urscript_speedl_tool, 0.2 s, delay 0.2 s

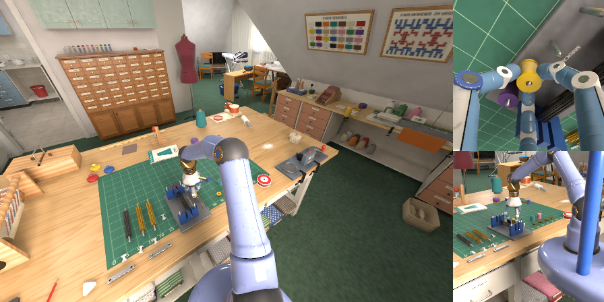R -172 696 577, 0 100 0, -72 0 -70, 23, tips 0 -19 146, 17 10 146, -18 10 146. Camera 750, 0 60 80, 100 0 0

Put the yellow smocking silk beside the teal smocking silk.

speedl(in_tool([0.003, 0.004, -0.051, 0.00, 0.00, 0.00]), a=5)
rq_move(240)
set_thumb([0.000, 0.000, 0.000])
set_index([0.000, 0.000, 0.000])
set_middle([0.000, 0.000, 0.000])
